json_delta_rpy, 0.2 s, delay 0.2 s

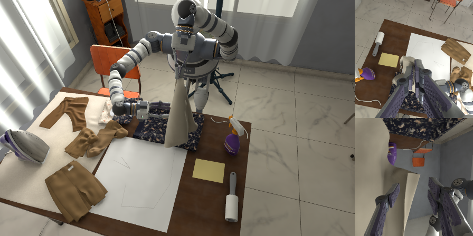R 474 -9 187, -34 92 -19, -94 -34 0, 56. L 516 75 475, 59 1 -81, 22 -97 14, 2. Camera 1167 271 1064, -59 -19 -78, -27 96 -3

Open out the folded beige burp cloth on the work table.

{"right": {"position": {"x": -7.7, "y": 21.2, "z": -3.8}, "rotation": {"roll": 0.1, "pitch": 0.0, "yaw": 0.2}}, "left": {"grip": 0.00}}
